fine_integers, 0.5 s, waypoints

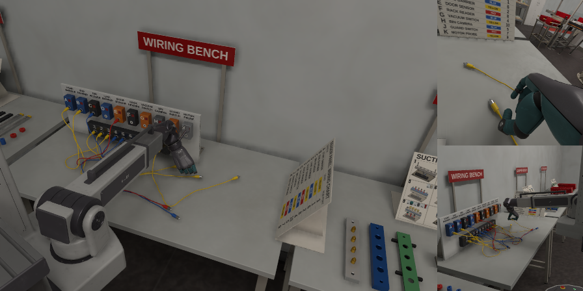R 656 53 63, 38 -1 -93, -39 -91 -15, 10, tips 18 28 104, 18 68 106, 6 36 87, -9 31 78, -19 32 70. Base. Camera -261 -678 1047, 68 44 -58, 58 -81 6
65632,5318,6317,-29464,6450,-5811,964,1750,2766,10377,1775,6837,10569,640,3622,8674,-908,3100,7825,-1875,3230,7034,0,0,0

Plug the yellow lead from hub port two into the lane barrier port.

64957,6416,5831,-29170,9923,-7321,1002,1759,2699,10398,1726,6863,10550,639,3673,8692,-919,3088,7797,-1829,3254,7075,-2,3,1
